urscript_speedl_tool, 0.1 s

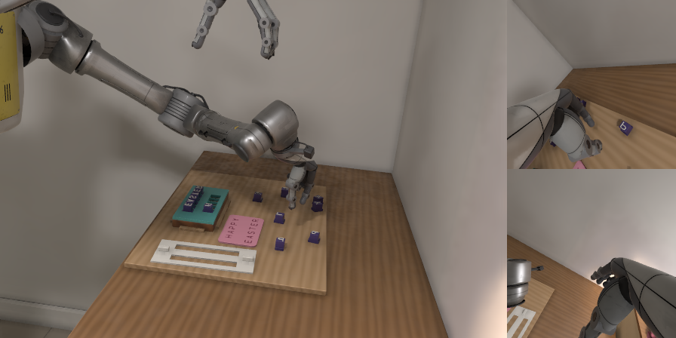R -24 110 930, 0 100 0, 96 0 -27, 104, tips 9 -10 133, 25 112 135, 7 113 135, -11 113 131. L 148 490 1194, -1 100 0, -60 -1 -80, 15, tips 15 -29 134, 16 -73 136, 7 -47 80, -11 -43 71. Base. Camera 1431, 3 33 94, 100 -9 0

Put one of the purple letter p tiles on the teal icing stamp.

speedl(in_tool([0.000, 0.000, 0.000, 0.00, 0.00, 0.00]), a=5) # right
rq_move(0) # right
set_thumb([0.000, 0.000, 0.000]) # right
set_index([0.000, 0.000, 0.000]) # right
set_middle([0.000, 0.000, 0.000]) # right
set_ring([0.000, 0.000, 0.000]) # right
speedl(in_tool([0.132, 0.000, 0.036, -0.01, 0.00, -0.64]), a=5) # left
rq_move(219) # left
set_thumb([0.000, 0.000, 0.000]) # left
set_index([0.000, 0.000, 0.000]) # left
set_middle([0.000, 0.000, 0.000]) # left
set_ring([0.000, 0.000, 0.000]) # left
set_base([0.000, 0.000, 0.00])
